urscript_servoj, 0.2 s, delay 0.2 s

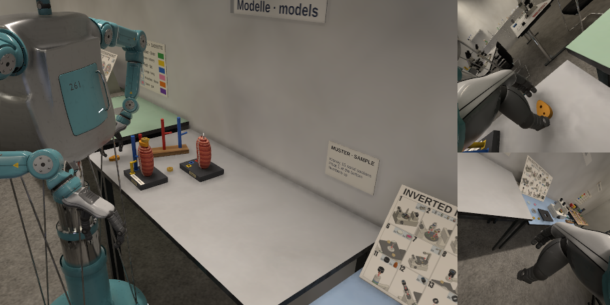R joints -17 58 -5 121 30 -53 36, 367 -370 176, 1 0 -100, 100 0 1, 65, tips 15 7 125, 21 87 126, 4 87 125. L joints -10 82 -78 107 -72 23 41, -47 370 42, 0 0 -100, 57 82 0, 61, tips 15 -9 124, 21 -85 125, 4 -85 125. Torso joints 489. Base. Camera 851 -1048 750, -22 89 -41, 97 25 0
servoj([-0.2968, 1.0179, -0.0803, 2.1047, 0.5314, -0.9274, 0.6232]) # right
rq_move(81) # right
set_thumb([0.015, 0.007, 0.125]) # right
set_index([0.021, 0.087, 0.126]) # right
set_middle([0.004, 0.087, 0.125]) # right
servoj([-0.1765, 1.4368, -1.3604, 1.8629, -1.2646, 0.3931, 0.7087]) # left
rq_move(92) # left
set_thumb([0.015, -0.009, 0.124]) # left
set_index([0.021, -0.085, 0.125]) # left
set_middle([0.004, -0.085, 0.125]) # left
set_torso([0.489])
set_base([0.000, 0.000, 0.0000])

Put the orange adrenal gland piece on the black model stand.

servoj([-0.1477, 1.3644, -1.3571, 1.7853, -1.3329, 0.4475, 0.7288]) # left
rq_move(97) # left
set_thumb([0.015, -0.010, 0.124]) # left
set_index([0.021, -0.084, 0.125]) # left
set_middle([0.004, -0.084, 0.125]) # left
